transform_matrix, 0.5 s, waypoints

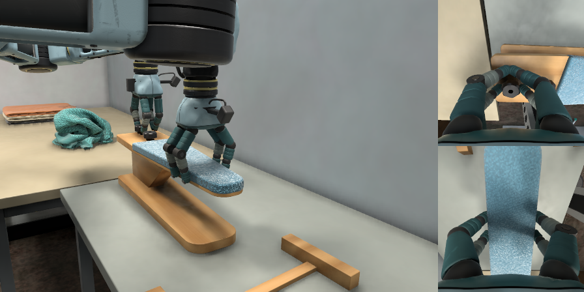R 453 29 911, 0 0 -100, -97 -22 0, 62, tips 19 -38 131, 19 40 131, -19 43 131, -19 -42 131. L 407 341 934, 0 2 -100, 20 -98 -2, 0, tips 19 3 130, 19 -7 130, -19 -21 131, -19 21 131. Base. Camera 269 -561 1115, 34 91 -25, 94 -34 1
right matrix: 0.224 -0.975 0.005 0.453 -0.975 -0.224 0.001 0.029 0.000 -0.005 -1.000 0.911; gripper: 0.062; thumb: 0.019 -0.038 0.131; index: 0.019 0.040 0.131; middle: -0.019 0.043 0.131; ring: -0.019 -0.042 0.131
left matrix: 0.980 0.201 -0.004 0.407 0.201 -0.979 0.020 0.341 0.001 -0.020 -1.000 0.934; gripper: 0.000; thumb: 0.019 0.003 0.130; index: 0.019 -0.007 0.130; middle: -0.019 -0.021 0.131; ring: -0.019 0.021 0.131
base: 0.000 0.000 0.000

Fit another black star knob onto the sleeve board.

right matrix: 0.224 -0.975 0.003 0.453 -0.975 -0.224 0.002 0.029 -0.001 -0.004 -1.000 0.911; gripper: 0.048; thumb: 0.019 -0.018 0.129; index: 0.019 0.003 0.122; middle: -0.019 0.003 0.122; ring: -0.019 -0.002 0.120
left matrix: 0.980 0.201 -0.003 0.407 0.201 -0.979 0.020 0.341 0.001 -0.020 -1.000 0.933; gripper: 0.038; thumb: 0.019 0.028 0.131; index: 0.019 -0.027 0.131; middle: -0.019 -0.028 0.131; ring: -0.019 0.028 0.131
